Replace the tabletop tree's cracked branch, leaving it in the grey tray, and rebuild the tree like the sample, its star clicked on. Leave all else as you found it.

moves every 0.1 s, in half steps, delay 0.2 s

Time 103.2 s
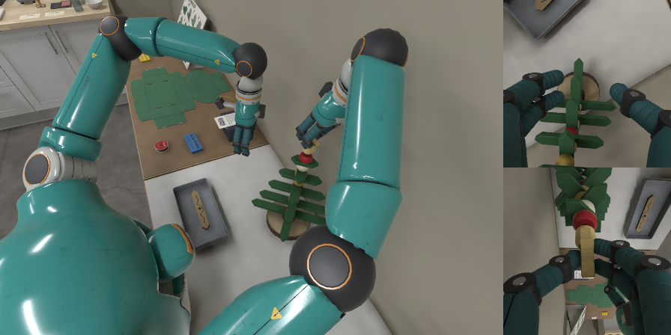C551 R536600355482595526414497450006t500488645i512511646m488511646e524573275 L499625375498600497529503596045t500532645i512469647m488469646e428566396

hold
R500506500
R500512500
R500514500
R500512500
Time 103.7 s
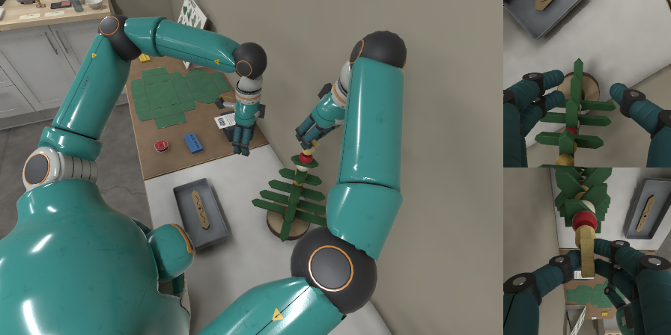C551 R536601355482595526414497450006t500488645i512511646m488511646e525574274 L499625375498600497529503596045t500532645i512469647m488469646e428566396

R500508500
hold
hold
R500502500t500515493i500488495m500487494
R500500500t500511495i500491497m500490496
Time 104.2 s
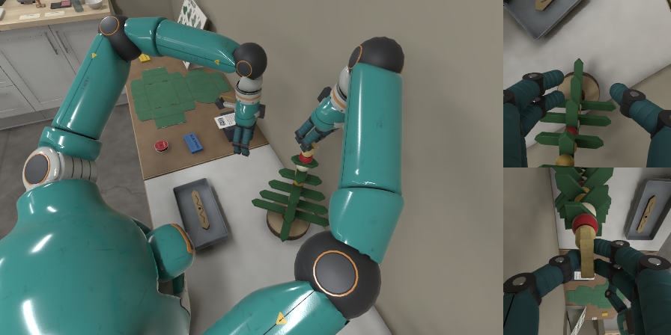C551 R536602355482595526414498450006t500488645i512511646m488511646e526575274 L499625375498600497529503596045t500532645i512469647m488469646e428566396

R500496500t500508497i500493498m500492497
R500494500t500506498i500495499m500494498
R500494500t500505498i500496499m500495498
Rt500504498
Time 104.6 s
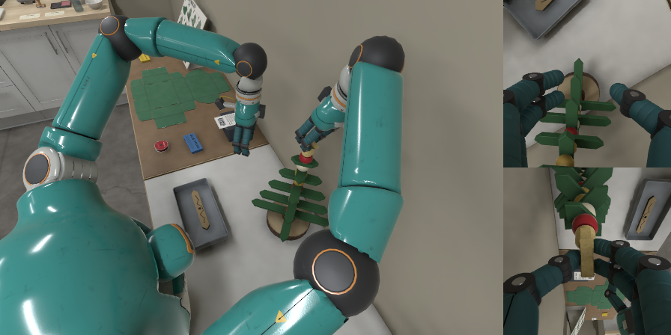C551 R536602355482595526414497450007t500487645i512512647m488511647e525575274 L499625375498600497529503596045t500532645i512469647m488469646e428566396

Rt500504499i500497499m500496499
Rt500504499
Rt500503499m500497499
R500498500i500498499
Rt500502499m500498499
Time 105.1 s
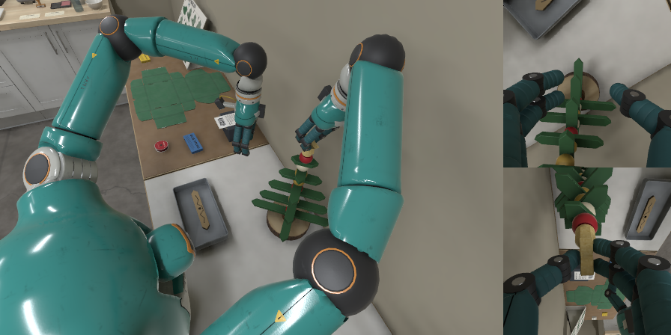C551 R536601355482595526414497450009t500486646i512512647m488511647e525574274 L499625375498600497529503596045t500532645i512469647m488469646e428566396

R500498500t500501500i500499500m500499500
Rt500499500i500501500m500501500
R500498500t500498500i500502500m500502500
R501498498t500497500i500504500m500504500
R506490489t500495500i500505500m500505500
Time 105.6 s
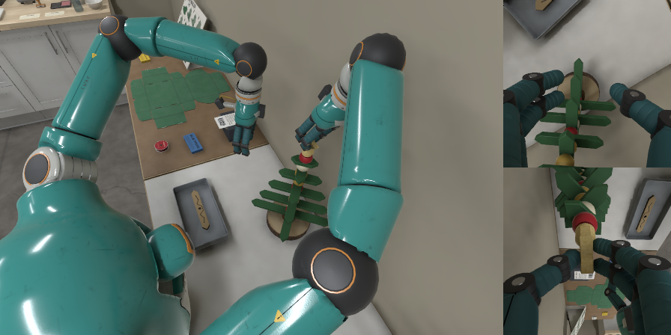C551 R536601355482595526414497450011t500485646i512513647m488512648e525574274 L499625375498600497529503596045t500532645i512469647m488469646e428566396

R511482476t500489500i500511500m500512500
R516484454t500488499i500512499m500513499e519488456
R518494435e532492431
R516510421e541502413
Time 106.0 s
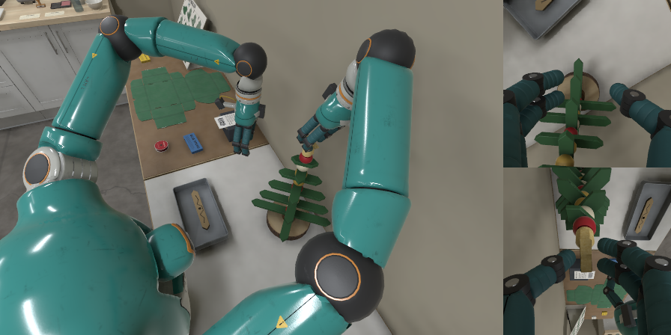C551 R537598351482595526414497450026t500477646i512520647m488520647e526573272 L499625375498600497529503596045t500532645i512469647m488469646e428566396

R512524413
R505530410
R495532412
R486538418
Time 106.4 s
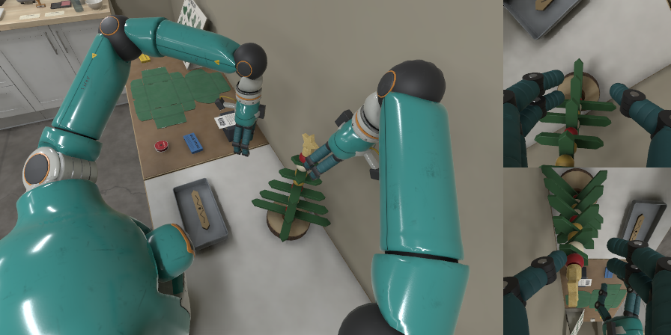C551 R540601333482595526413498450040t500471645i512528646m488528647e534574254 L499625375498600497529503596045t500532645i512469647m488469646e428566396

R483536428e510514419
R489526446e503508438
R496516463
R499506482
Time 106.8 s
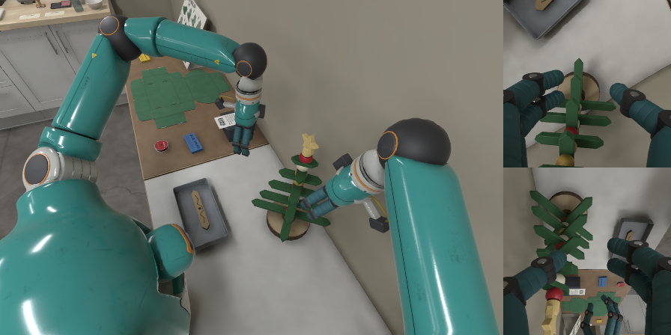C551 R537609316483595526413498450040t500471645i512528646m488528647e538578233 L499625375498600497529503596045t500532645i512469647m488469646e428566396

hold
hold
hold
hold
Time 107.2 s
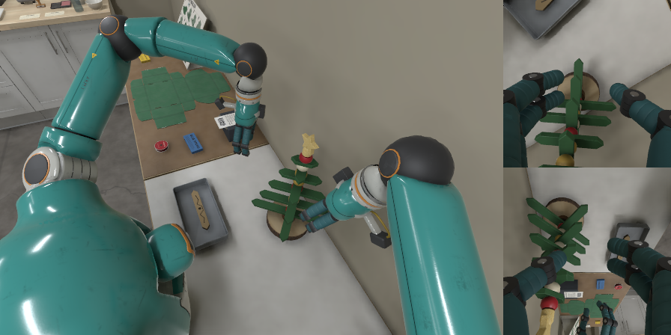C551 R537610313482595526413497450040t500471645i512528646m488528647e538579227 L499625375498600497529503596045t500532645i512469647m488469646e428566396

hold
hold
hold
hold
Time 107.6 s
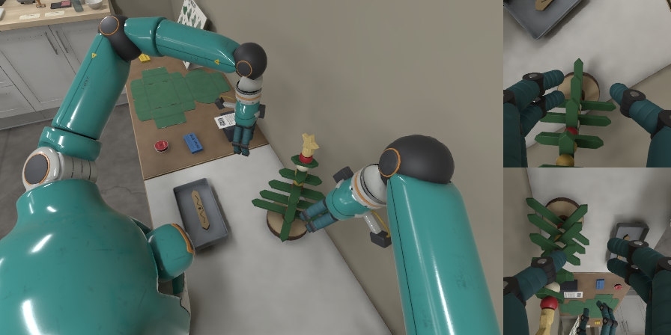C551 R537610313482595526414497450040t500471645i512528646m488528647e538579227 L499625375498600497529503596045t500532645i512469647m488469646e428566396

hold
hold
hold
hold
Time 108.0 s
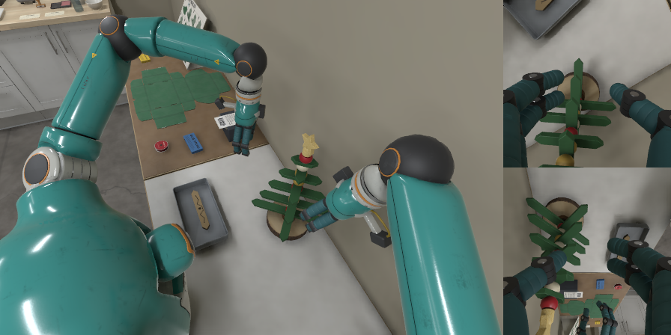C551 R537610313482595526414497450040t500471645i512528646m488528647e538579227 L499625375498600497529503596045t500532645i512469647m488469646e428566396

done
